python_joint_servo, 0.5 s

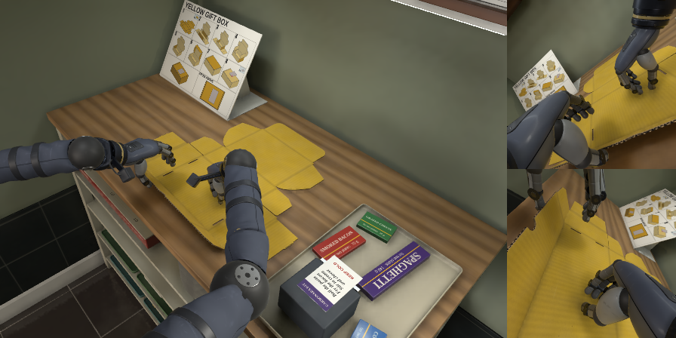R joints 78 15 -77 48 89 -53 -24, 720 -55 898, 3 2 -100, 64 77 4, 13, tips 15 33 125, 21 61 125, 4 61 125, -12 61 122, -28 63 109. L joints 72 35 -73 94 35 -57 52, 674 93 958, 31 -8 -95, -92 24 -32, 64, tips 15 -7 125, 21 -86 126, 4 -86 125, -12 -87 122, -28 -89 109. Torso joints 655. Base. Camera 76 -450 1653, 68 31 -66, 44 -90 3
right.servo_j([1.365, 0.265, -1.337, 0.830, 1.560, -0.931, -0.418])
right.gripper.move(0.013)
right.move_thumb(0.015, 0.033, 0.125)
right.move_index(0.021, 0.061, 0.125)
right.move_middle(0.004, 0.061, 0.125)
right.move_ring(-0.012, 0.061, 0.122)
right.move_little(-0.028, 0.063, 0.109)
left.servo_j([1.253, 0.602, -1.275, 1.647, 0.609, -1.002, 0.902])
left.gripper.move(0.064)
left.move_thumb(0.015, -0.007, 0.125)
left.move_index(0.021, -0.086, 0.126)
left.move_middle(0.004, -0.086, 0.125)
left.move_ring(-0.012, -0.087, 0.122)
left.move_little(-0.028, -0.089, 0.109)
torso.move(0.655)
base.move(0.000, 0.000, 0.000)

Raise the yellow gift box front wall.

right.servo_j([1.338, 0.247, -1.335, 0.792, 1.566, -0.911, -0.450])
right.move_thumb(0.017, 0.033, 0.125)
right.move_index(0.021, 0.061, 0.126)
right.move_ring(-0.012, 0.062, 0.122)
right.move_little(-0.028, 0.064, 0.109)
left.servo_j([1.281, 0.551, -1.271, 1.551, 0.654, -0.987, 0.851])
left.gripper.move(0.050)
left.move_thumb(0.015, -0.012, 0.123)
torso.move(0.654)
